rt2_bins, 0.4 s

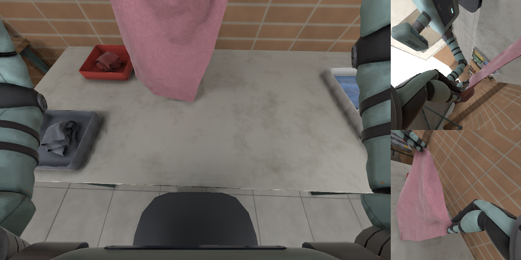R 564 -64 381, 1 11 -99, 91 41 5, 0, tips 12 32 106, 17 43 106, 5 42 107. L 561 156 426, 63 -75 -17, 76 65 -1, 0, tips 9 -38 105, 18 -40 105, 1 -41 106. Base. Head 0 49. Camera 193 1 450, 46 0 -89, 0 -100 0

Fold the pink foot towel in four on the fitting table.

0 138 133 143 103 113 110 255 128 128 128 128 128 128 128 128 128 138 137 121 129 127 141 255 128 128 128 128 128 128 128 128 128 128 128 128 128 128
